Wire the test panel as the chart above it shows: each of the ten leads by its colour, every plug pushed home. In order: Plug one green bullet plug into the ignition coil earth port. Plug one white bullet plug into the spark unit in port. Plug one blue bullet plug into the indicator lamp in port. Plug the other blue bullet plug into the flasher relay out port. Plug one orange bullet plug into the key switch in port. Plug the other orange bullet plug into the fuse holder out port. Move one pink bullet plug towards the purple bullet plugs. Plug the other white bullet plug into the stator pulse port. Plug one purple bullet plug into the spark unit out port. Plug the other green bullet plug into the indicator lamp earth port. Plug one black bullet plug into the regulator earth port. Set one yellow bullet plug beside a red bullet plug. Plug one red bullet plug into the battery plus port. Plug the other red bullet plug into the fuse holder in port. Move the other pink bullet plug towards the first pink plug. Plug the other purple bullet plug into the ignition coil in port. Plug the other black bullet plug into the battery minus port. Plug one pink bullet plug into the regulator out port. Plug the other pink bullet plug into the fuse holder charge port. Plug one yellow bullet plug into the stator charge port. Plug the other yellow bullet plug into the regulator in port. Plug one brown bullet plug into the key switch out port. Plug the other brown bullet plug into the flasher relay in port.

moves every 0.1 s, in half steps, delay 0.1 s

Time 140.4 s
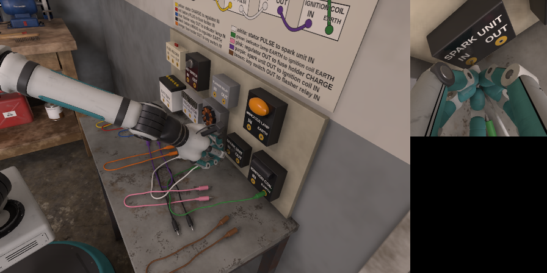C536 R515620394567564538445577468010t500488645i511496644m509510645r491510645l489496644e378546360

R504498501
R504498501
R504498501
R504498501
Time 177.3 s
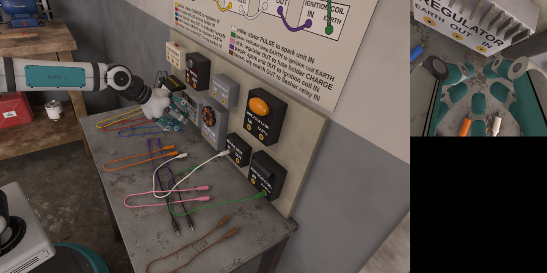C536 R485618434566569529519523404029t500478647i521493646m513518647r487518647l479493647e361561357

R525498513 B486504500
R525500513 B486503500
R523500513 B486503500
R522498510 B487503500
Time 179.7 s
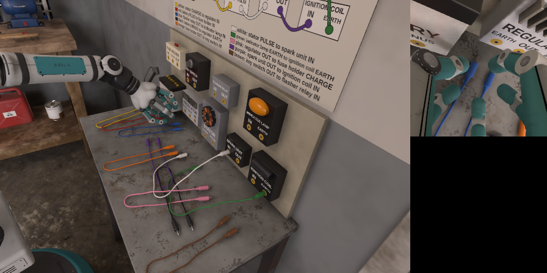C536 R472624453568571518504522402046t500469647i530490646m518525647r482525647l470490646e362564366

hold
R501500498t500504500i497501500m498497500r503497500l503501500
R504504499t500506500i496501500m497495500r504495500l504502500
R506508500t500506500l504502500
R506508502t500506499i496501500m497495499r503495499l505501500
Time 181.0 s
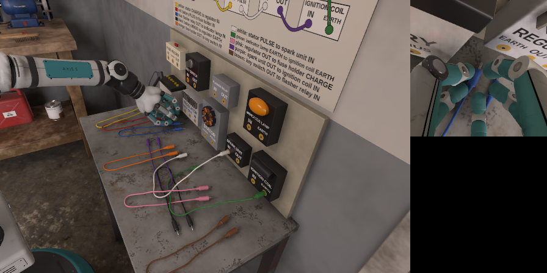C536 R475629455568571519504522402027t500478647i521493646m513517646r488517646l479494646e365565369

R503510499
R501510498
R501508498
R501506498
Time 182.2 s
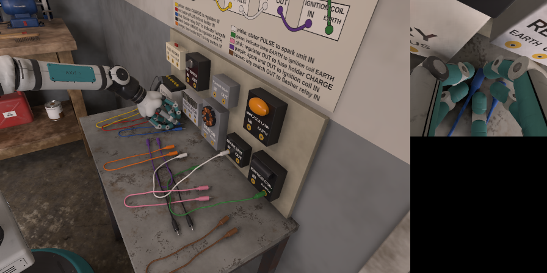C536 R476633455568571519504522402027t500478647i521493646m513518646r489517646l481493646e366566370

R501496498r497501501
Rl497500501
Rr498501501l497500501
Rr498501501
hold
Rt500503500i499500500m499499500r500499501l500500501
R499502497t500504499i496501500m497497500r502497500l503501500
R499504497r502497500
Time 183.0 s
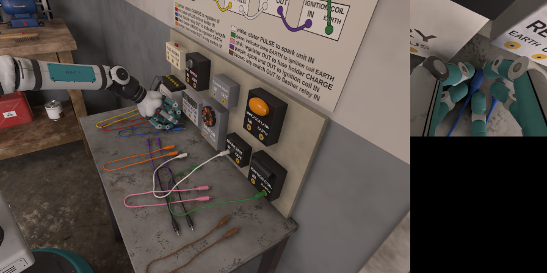C536 R476633455568571519504522402027t500479647i521493646m513518646r488517646l480493646e366566370

Rt500502499i498501499m499498499r501498499l502501499
Rt500505498i495502497m497496497r503495497l504502497
R501500498t500505498i495502497m497495497r503495497l505502497
R501500498i495501498
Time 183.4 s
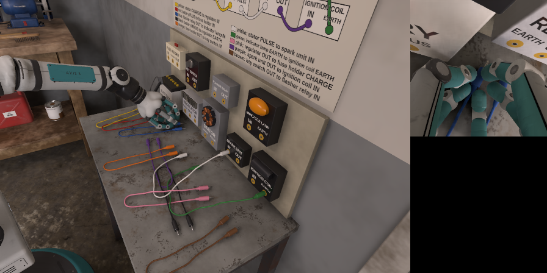C536 R476634455568571519504522402018t500483646i517495645m510514645r491513645l484494645e366566370

hold
R499498497r501498499
Rt500501500l502502500
hold
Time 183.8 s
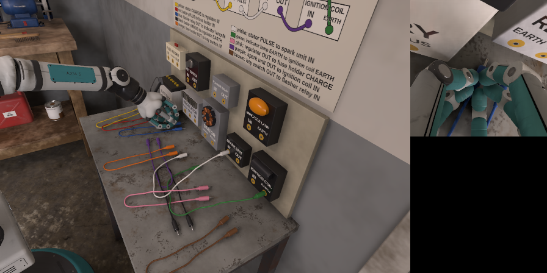C536 R476634455568571519504522402011t500487644i513496643m508511643r493511644l487495643e366566370

hold
hold
hold
R501496498
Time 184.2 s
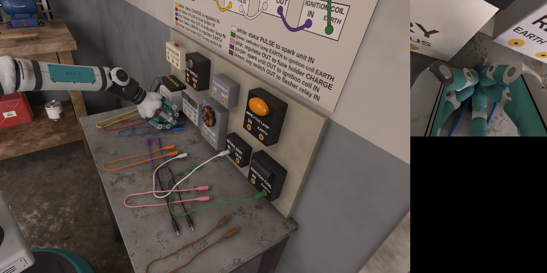C536 R476634455568571519504522402010t500487644i513496643m508511643r493511644l488495644e366566370

R499492497
R498488495l501501499
R498484495
R497484497
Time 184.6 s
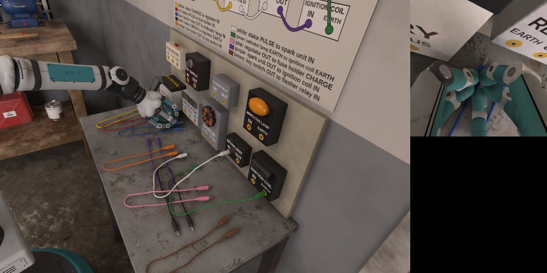C536 R476633455568571519504522402010t500487644i513496643m508511643r493511644l488495644e366566370

R497486497
R499490497
R499494497
hold
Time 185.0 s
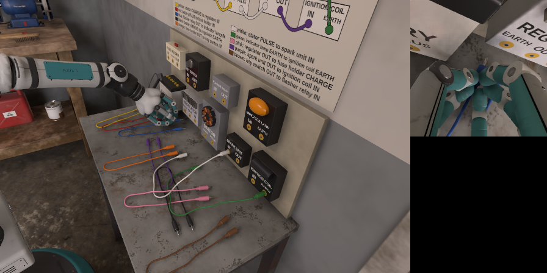C536 R475630455568571519504522402010t500487644i513496643m508511643r493511644l488495644e365565369

hold
hold
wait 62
R496486494
R491470490502498501500
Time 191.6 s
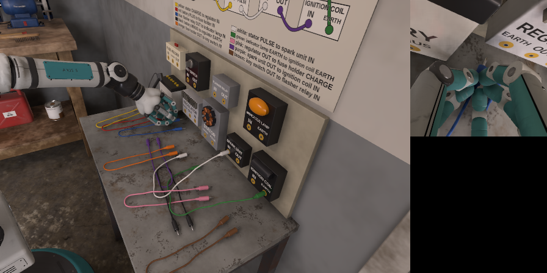C536 R475630455568571519504522402010t500487644i513496643m508511643r493511644l488495644e365565369

R485454484502496501500
R482448479500496500500
R482442479500496500500
R485442477499494502500
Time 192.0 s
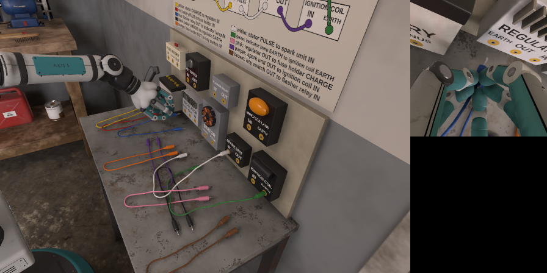C536 R472622452568571521506522403010t500487644i513496643m508511643r493511644l488495644e361564364

R498444471
R510446465500496500500
R515448463500494500500
R514446460
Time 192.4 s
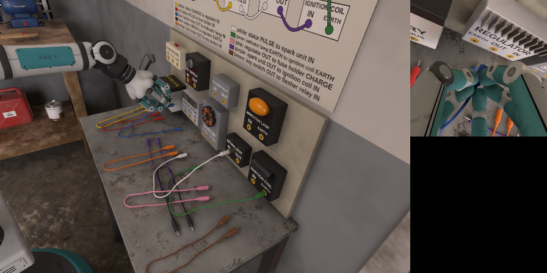C536 R471610446567571523510522403010t500487644i513496643m508511643r493511644l488495644e358562360

R516446461500496500500
R516448461500494500500
R516448461
R516450461500496500500
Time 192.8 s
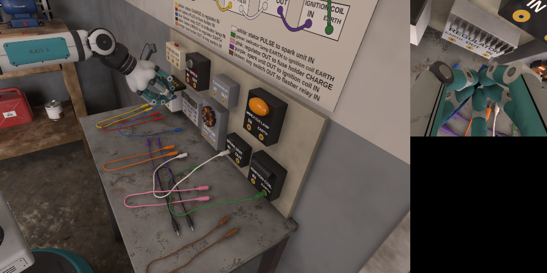C536 R475599438565571525514522403010t500487644i513496643m508511643r493511644l488495644e356562357

R522464457499496502500
R530476451500496500500
R534482446500496500500
R533480444500496500500
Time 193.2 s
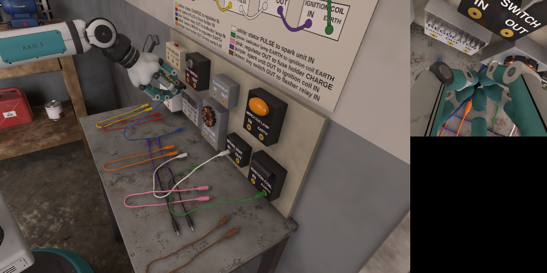C536 R480591429564572527517522404010t500487644i513496643m508510643r493511644l488495644e356562355

R533484444500496500500
R534484446500494500500
R534484446
R534484446500496500500
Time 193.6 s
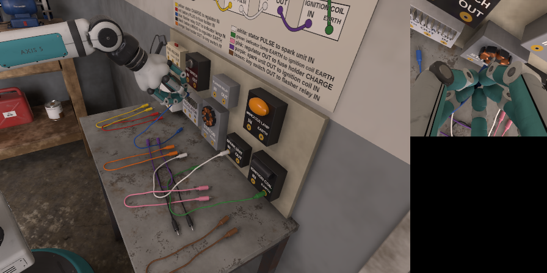C536 R487587417563572530521522405010t500487644i513496643m508510643r493511644l488495644e358562354

R532484448500496500500
R534484448500496500500
R537488450500496500500
R542490455500496500500
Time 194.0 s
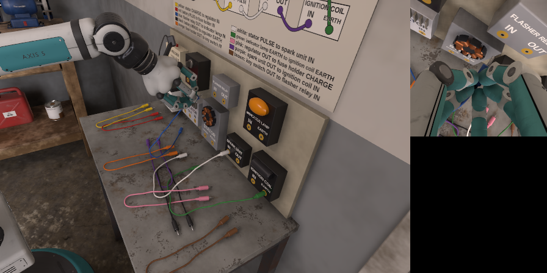C536 R494584406562572532524522405010t500487644i513496643m508510643r493511644l488495644e362563354

R543494469500496500500
R540494483
R531496496500498500500
R521496507
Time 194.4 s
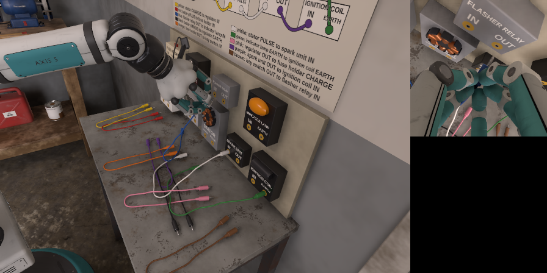C536 R504583399561572534526522406010t500487644i513496643m508510643r493511644l488495644e370564355

hold
hold
R498498499
hold
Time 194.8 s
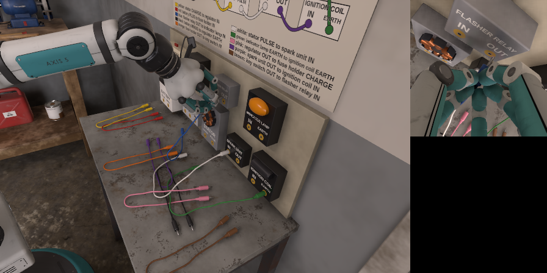C536 R506582400560572534527522406010t500487644i513496643m508510643r493511644l488495644e374566356

hold
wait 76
R498498499497500503500
R498498499495500507500
R502500501494500511500
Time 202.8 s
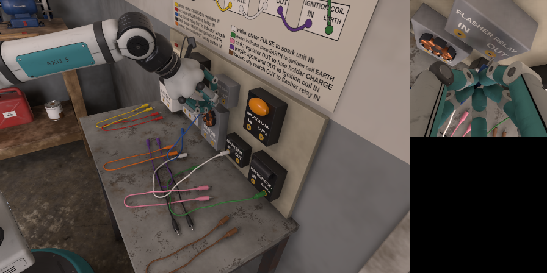C536 R506582400560573533527521406010t500487644i513496643m508510643r493511644l488495644e375566356

R503500499493498512500
R504502499493498514500
R503500499491498514500
R502500501491498514500
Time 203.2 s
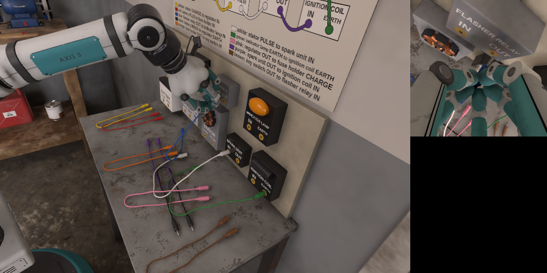C536 R507583400552580530525519405010t500487644i513496643m508510643r493511644l488495644e382569358

R500500500493498512500
R501502498495500509500
R499500497496500505500
hold
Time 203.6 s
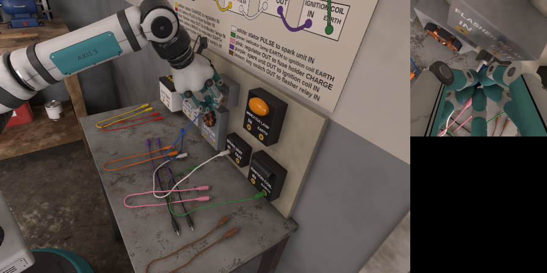C536 R507584401545586526525516404010t500487644i513496643m508510643r493511644l488495644e390573360

hold
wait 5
R500500500
R502500501
hold
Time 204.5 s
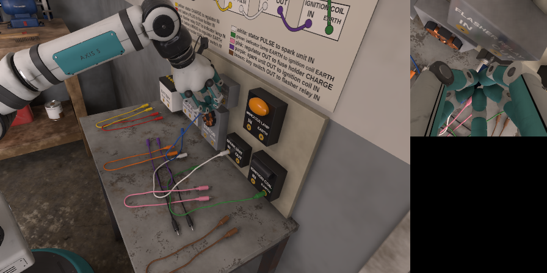C536 R507584401544586525525515404010t500487644i513496643m508510643r493511644l488495644e391574361

R500498500
R500498500
hold
R500498500
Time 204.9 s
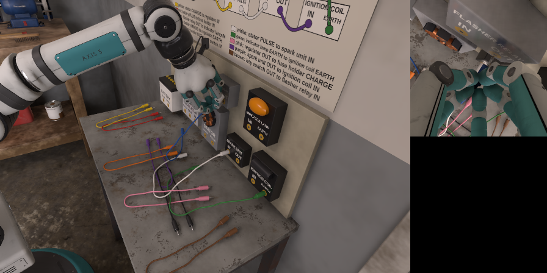C536 R508584401544586525525515404010t500487644i513496643m508510643r493511644l488495644e392574361

R500498500
R500498500
R500498500
hold
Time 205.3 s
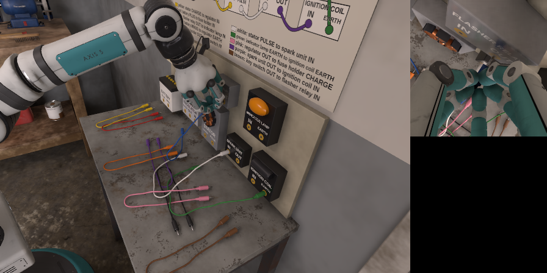C536 R508584401544586525525515404010t500487644i513496643m508510643r493511644l488495644e393575361

R502498501501500498500
hold
hold
hold
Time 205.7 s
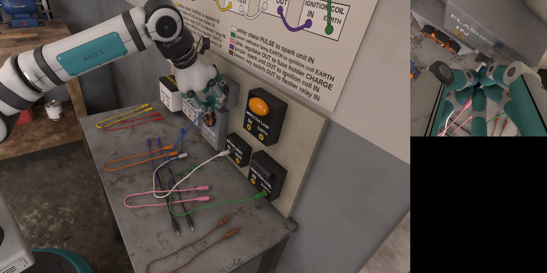C536 R509584401544586526525515404010t500487644i513496643m508510643r493511644l487495644e393575361

hold
hold
hold
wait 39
R488502493503498499500
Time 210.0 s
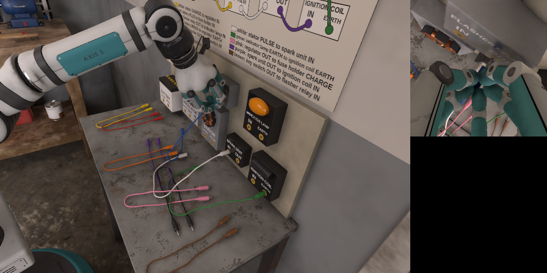C536 R509584401544586526525515404010t500487644i513496643m508510643r493511644l487495644e393575361

R475510487504498495500
R466524483505500493500
R460540488505500491500
R460548492505500491500
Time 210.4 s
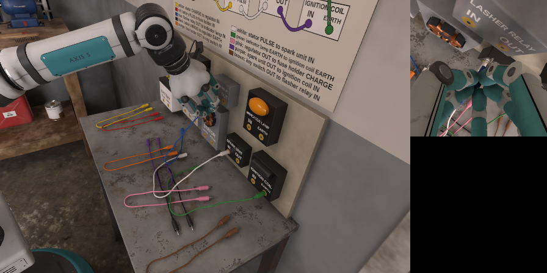C536 R505587399547584528526517405010t500487644i513496643m508510643r493511644l487495644e383569358

R462548493505500491500
R470552495505500491500
R473556499505500491500
R476558502505500491500
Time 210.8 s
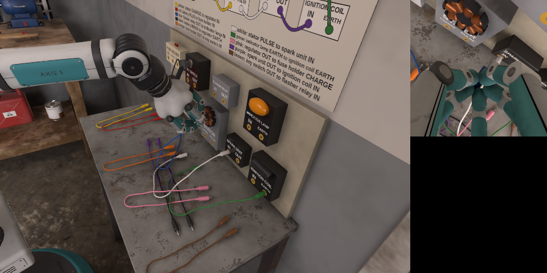C536 R497599398552579531527519406010t500487644i513496643m508510643r493511644l487495644e367563354

R479556505505500491500
R479556505505500493500
R480558503505500493500
R480558501505500493500
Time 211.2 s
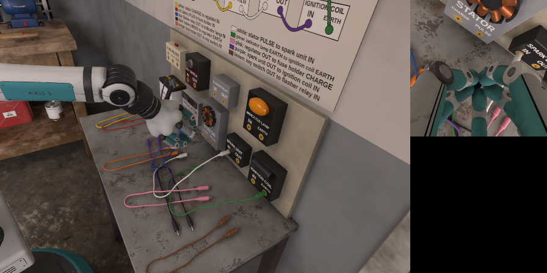C536 R493612400557574534529521406010t500487644i513496643m508510643r493511644l488495644e358562352

R483558500505500493500
R490552498
R496548499
R499538497
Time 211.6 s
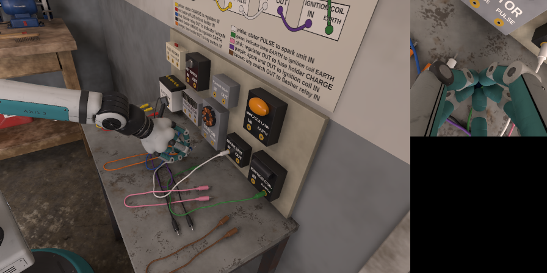C536 R490624400561571536530522407010t500487644i513496643m508510643r493511644l488495644e355562351

R501526498
hold
hold
R498498499
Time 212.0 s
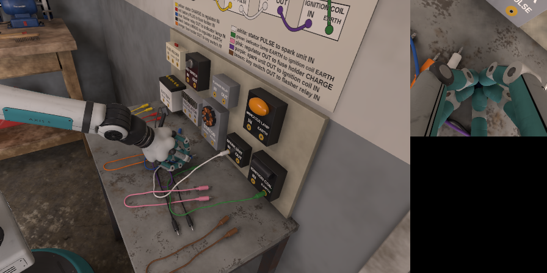C536 R490630400561571536530522407010t500487644i513496643m508510643r493511644l488495644e356562351

hold
hold
hold
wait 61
R501502498
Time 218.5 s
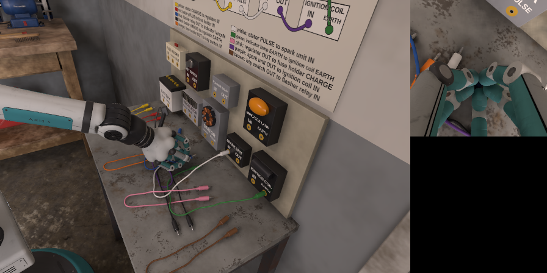C536 R489630400561571536530522407010t500487644i513496643m508510643r493511644l488495644e356562351

R501504498
R499508497
R498508499
R498506499
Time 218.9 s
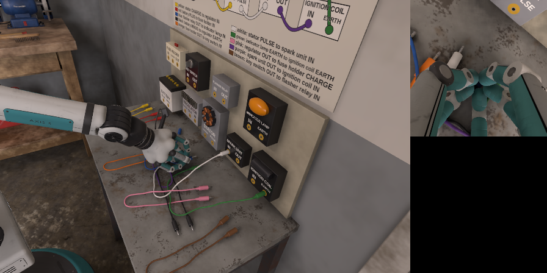C536 R490632400561571536530522407010t500487644i513496643m508510643r493511644l488495644e356562351

R500504500
R501504498
Rt500501499i499501499m499499499r501497499l502502499
R499502497
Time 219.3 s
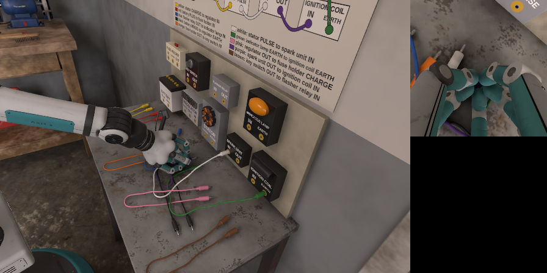C536 R490633400561571536530522407010t500487644i513496643m508510643r493511644l488495644e357562352

R498504499m499499500
R500504500t500501500i499500500m499499500
R500504500
R501504498
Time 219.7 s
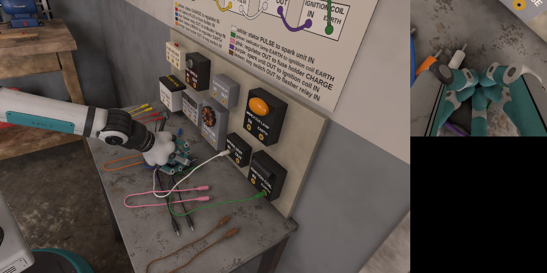C536 R490634400561571536530522407010t500487644i512496643m508510643r493511644l489495644e357562352

R501504498
R500498500
Rt500502499
hold
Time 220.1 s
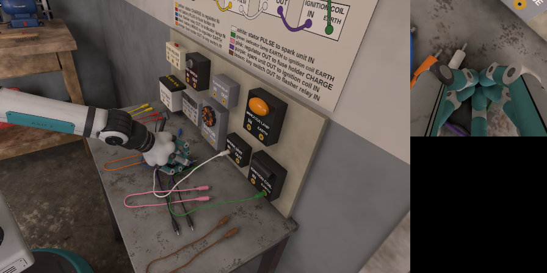C536 R490634400561571536530522407010t500487644i512496643m508510643r493511644l489495643e357562352

hold
hold
hold
hold
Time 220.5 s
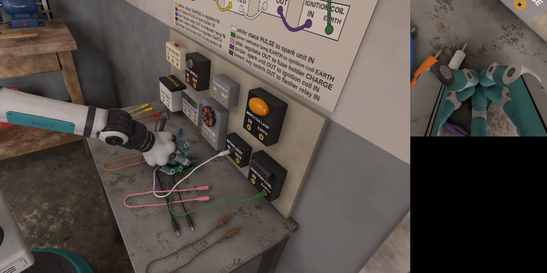C536 R490634400561571536530522407009t500488644i512496643m508510643r493511644l489495643e357562352

R501496498t500501500
R501492498t500496501i503499501m502503501r498501500l496500501
R500490500t500492502i507498503m504506503r495505502l492499503
R498488499t500491502i508497503m505507503r495507502l491498503
R498490499r496506502l492498502
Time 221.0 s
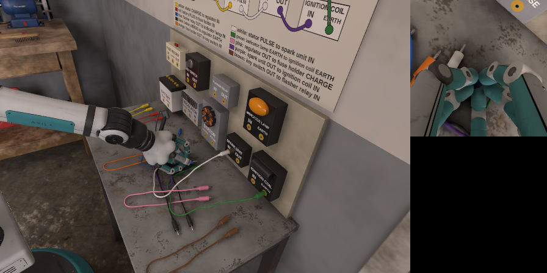C536 R490633400561571536530522407015t500484645i515495644m509512644r491512645l486495644e357562352

R499494497m502503501r498503501
hold
Ri501500500l498500501
hold
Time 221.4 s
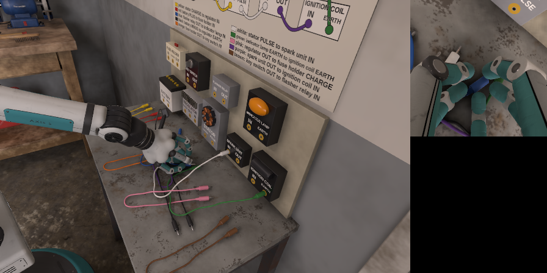C536 R490632400561571536530522407027t500478647i520493646m513517647r487518647l479493646e357562352

hold
hold
hold
Rl501500500
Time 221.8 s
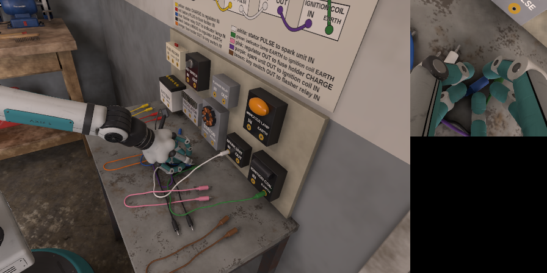C536 R490632400561571536530522407028t500478647i521493646m513517647r487518647l478493647e357562352

hold
hold
hold
hold
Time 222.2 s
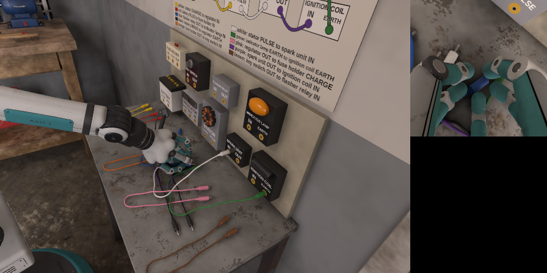C536 R490632400561571536530522407028t500478647i521493646m513517647r487518647l479493647e357562352

R500498500500502500500
R498496499500510500500
R498496499499516502500
R498498499499518502500
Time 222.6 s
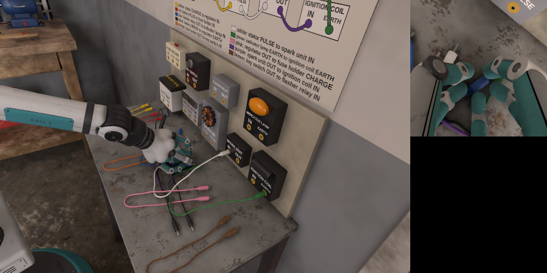C536 R490632400562571534527522406028t500478647i521493646m513517647r487518647l479493647e356562352

R501498498499518502500
R499498497499520502500
R498498499499520502500
R498498499499518502500
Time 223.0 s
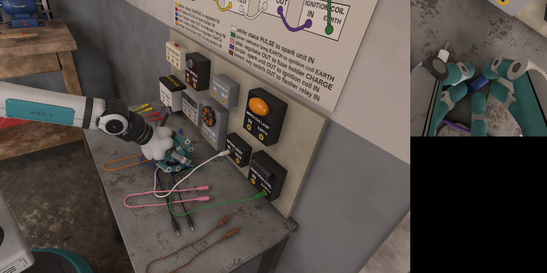C536 R490631400565572525513522403028t500478647i521493646m513517647r487518647l479493647e356562352

R498498499499518504500
R498496499499520504500
R500496500499520502500
R500498500499518502500
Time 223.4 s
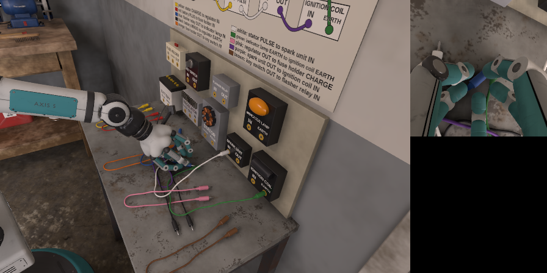C536 R489631399566574515498521402028t500478647i521493646m513517647r487518647l479493647e356562353

R498498499499518502500
R498498499499520502500
R498498499499518502500
R500502500499512502500
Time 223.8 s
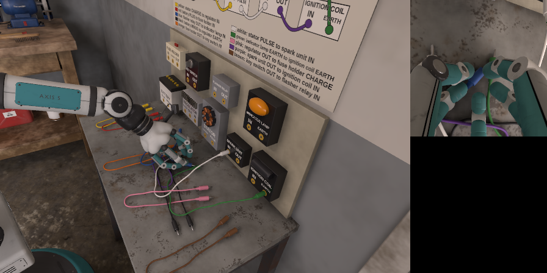C536 R489631399566575505484521404028t500478647i521493646m513517647r487518647l479493647e358562354

R501504498500508500500
R499504497
R499504497
R498504499
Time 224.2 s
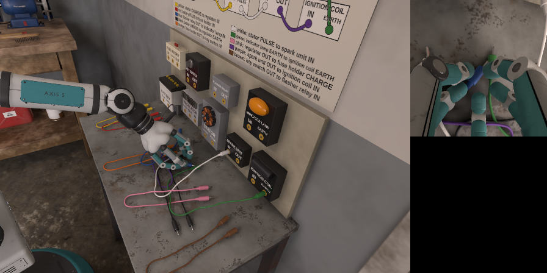C536 R489632399566575500477520405028t500478647i521493646m513517647r487518647l479493647e359562355

R498506499
R498506499
R500504500
R501504498
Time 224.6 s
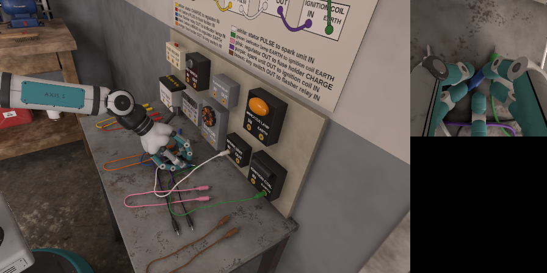C536 R489633399566575500477520405028t500478647i521493646m513517647r488518647l480493647e359562355

R501506498
R501498498r498500500
Rl497501500
hold
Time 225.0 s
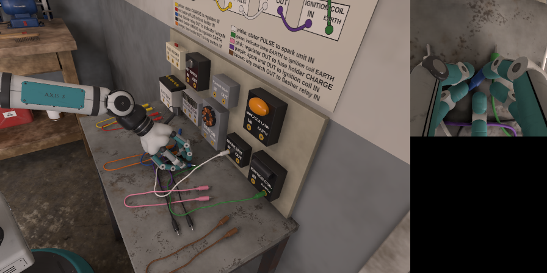C536 R489633399566575500477520405027t500478647i521493646m513517647r488517646l480493646e359562355

Rr498501500
Rr498501501l498500501
hold
Rt500501500m499499500r499500501
R500502500500508500500t500503500i497501500m498498500r502498500l503501500
